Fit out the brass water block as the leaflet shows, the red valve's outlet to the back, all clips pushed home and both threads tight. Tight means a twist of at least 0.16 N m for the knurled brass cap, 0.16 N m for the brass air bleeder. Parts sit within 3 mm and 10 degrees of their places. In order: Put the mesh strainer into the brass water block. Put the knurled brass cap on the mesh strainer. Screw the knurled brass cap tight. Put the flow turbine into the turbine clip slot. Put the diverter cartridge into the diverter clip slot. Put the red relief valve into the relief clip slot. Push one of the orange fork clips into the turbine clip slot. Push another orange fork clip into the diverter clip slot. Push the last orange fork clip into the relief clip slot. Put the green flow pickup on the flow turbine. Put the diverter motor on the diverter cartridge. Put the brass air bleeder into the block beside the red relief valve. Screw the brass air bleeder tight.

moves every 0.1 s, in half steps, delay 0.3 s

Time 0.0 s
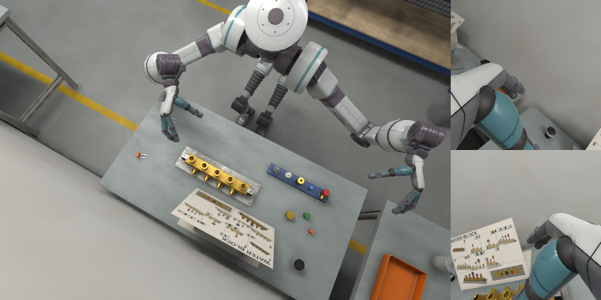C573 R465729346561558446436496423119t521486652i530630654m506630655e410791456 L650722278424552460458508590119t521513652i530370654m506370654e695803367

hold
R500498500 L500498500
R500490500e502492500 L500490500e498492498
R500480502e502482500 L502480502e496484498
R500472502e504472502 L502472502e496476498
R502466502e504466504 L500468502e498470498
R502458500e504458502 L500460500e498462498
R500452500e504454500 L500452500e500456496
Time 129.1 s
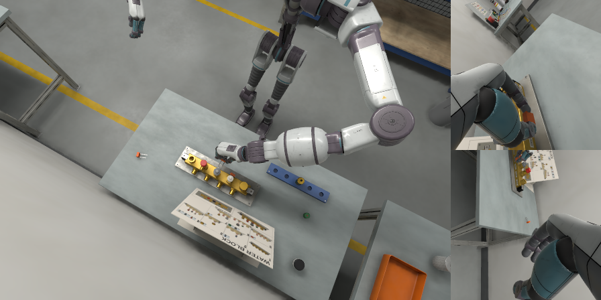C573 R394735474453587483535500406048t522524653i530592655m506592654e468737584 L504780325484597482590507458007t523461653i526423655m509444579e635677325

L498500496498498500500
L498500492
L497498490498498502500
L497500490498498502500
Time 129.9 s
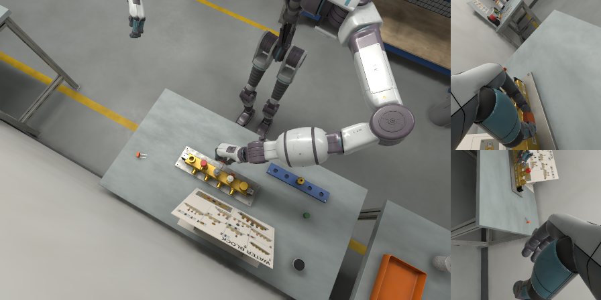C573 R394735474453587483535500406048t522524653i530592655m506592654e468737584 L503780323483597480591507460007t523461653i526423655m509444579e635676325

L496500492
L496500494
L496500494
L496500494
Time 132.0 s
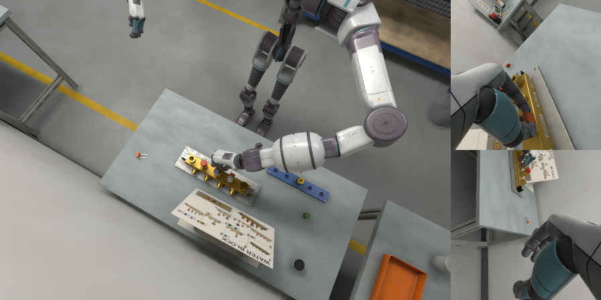C573 R394735474453587483535500406048t522524653i530592655m506592654e468737584 L499780316483597480591507460007t524461653i526423655m509444579e631680325

L491500481
L491502481
L491502483t499472490i502527489
R498502496
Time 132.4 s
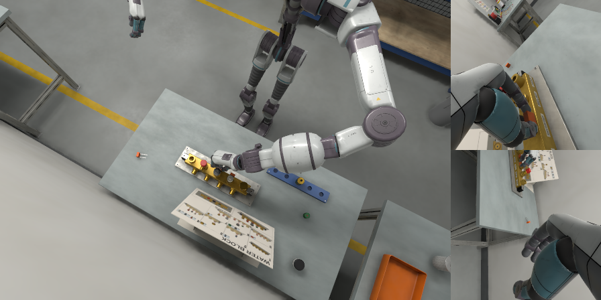C573 R394734475453587483535500406048t522524653i530592655m506592654e468737584 L499780315484597480591507459007t526461653i527424655m509444579e631681325

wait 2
L495502490t499484495i499516494
L496502494t500498500i500501500
L498500496t500501500i500499500
L498500498
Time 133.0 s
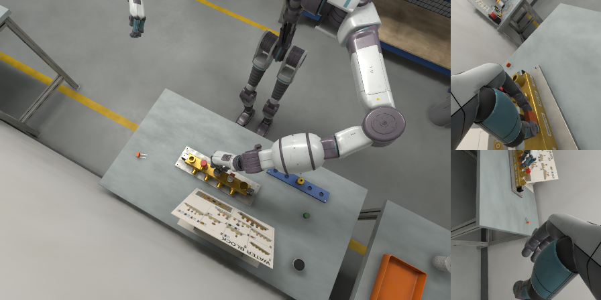C573 R394734475453587483535500406048t522524653i530592655m506592654e468737584 L498780314484597480591507459007t527461653i529424655m509444579e630681325

L500502500t499500500i500499500
Lt500500499
Lt500504500i500496500
Lt497505500i497494500m500501506
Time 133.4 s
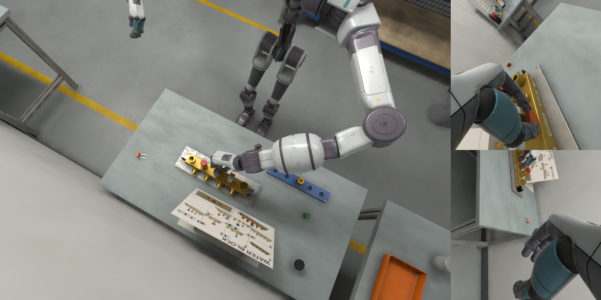C573 R394735474453587483535500406048t522524653i530592655m506592654e468737584 L498780314483597480591507459011t527464653i528422655m509444579e631681325

Lt496505500i496495500m500502509
L500498500t496501500i496498500m500502509
L504488508t497502500i497497500m500500507
L507474514m500500505e508472500
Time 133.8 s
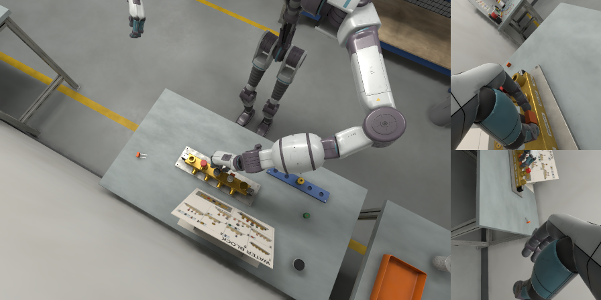C573 R394735474453587483535500406048t522524653i530592655m506592654e468737584 L498780314483596480591507460015t526467653i528418655m509444580e631681325

L505462510
L498452506
L484438505i499500500
L468422506498498500500e480448497
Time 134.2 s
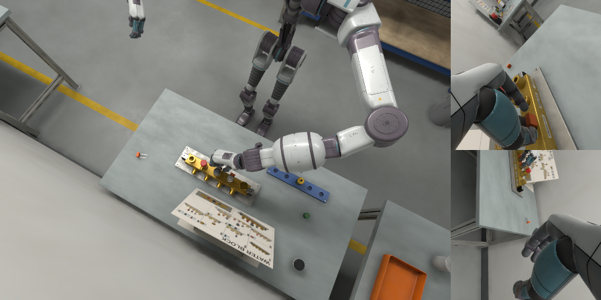C573 R394735474453587483535500406048t522524653i530592655m506592654e468737584 L499777316483596480591507460019t522470653i523414655m509446591e632678325

L445424509496496500500m499500501
L429438516496494500500
L413456519494494500500e416452502
L403472519492492500500e400454505
